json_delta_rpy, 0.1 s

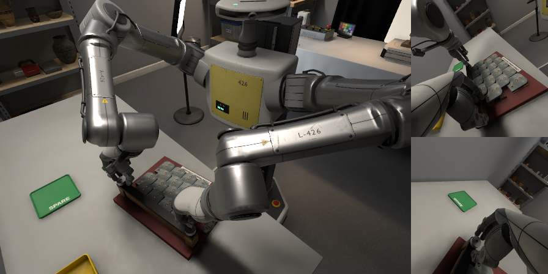R 591 -63 81, 0 0 -100, 10 -99 0, 31, tips 15 27 134, 25 75 135, 6 75 135, -11 43 71. L 562 193 79, 0 0 -100, -11 99 0, 32, tips 15 -27 134, 25 -75 135, 7 -76 135, -11 -43 71. Base. Camera 771 408 589, -58 -50 -64, -63 78 -4

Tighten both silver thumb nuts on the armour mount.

{"right": {"position": {"x": -0.8, "y": 0.1, "z": 0.0}, "rotation": {"roll": -0.1, "pitch": 0.0, "yaw": 7.3}}, "left": {"rotation": {"roll": -0.1, "pitch": -0.2, "yaw": 6.9}, "grip": 0.29}}
